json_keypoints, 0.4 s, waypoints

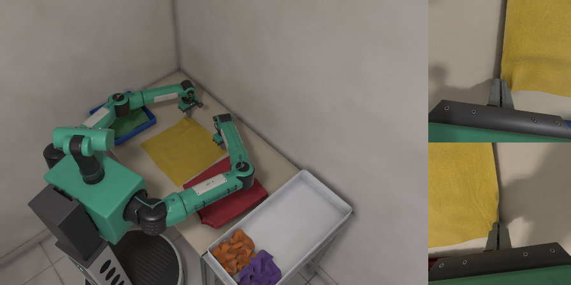R 697 -178 24, -3 1 -100, 95 -31 -3, 2. L 787 108 29, -2 1 -100, -95 30 2, 2. Base. Camera -299 -758 1543, 52 33 -79, 54 -84 0
{"right": {"points": [700.2, -178.7, 144.1, 686.9, -174.6, 24.4, 707.5, -181.2, 23.8]}, "left": {"points": [788.8, 106.5, 148.7, 776.4, 110.9, 28.9, 797.0, 104.5, 28.5]}, "base": [0.0, 0.0, 0.000]}

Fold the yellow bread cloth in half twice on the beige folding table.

{"right": {"points": [669.9, -168.8, 184.5, 659.3, -165.8, 64.5, 679.6, -172.3, 64.5]}, "left": {"points": [757.6, 116.0, 187.8, 748.5, 119.2, 67.8, 767.6, 113.3, 67.9]}}
